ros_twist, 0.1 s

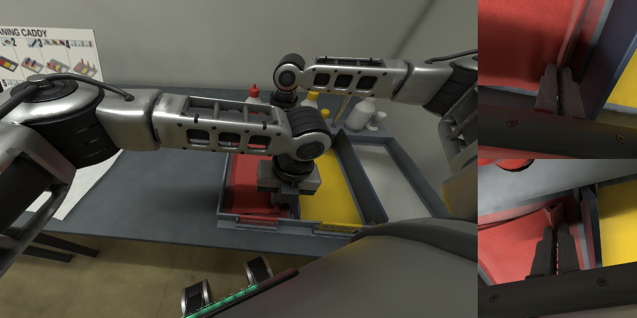R 427 -260 851, 0 0 -100, -42 -91 0, 4. L 245 -173 848, 0 0 -100, -41 -91 0, 4. Base. Head -20 50. Camera 112 -26 1210, 60 -22 -77, -34 -94 0

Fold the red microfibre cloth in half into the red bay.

right_twist: {linear: {x: -0.005, y: -0.008, z: 0.011}, angular: {x: 0.00, y: 0.00, z: 0.00}}
right_gripper: {position: 0.003}
left_twist: {linear: {x: -0.015, y: -0.017, z: 0.010}, angular: {x: 0.00, y: 0.00, z: 0.00}}
left_gripper: {position: 0.003}
cmd_vel: {linear: {x: 0.000, y: 0.000}, angular: {z: 0.00}}
head: {pan: 0.00, tilt: 0.00}
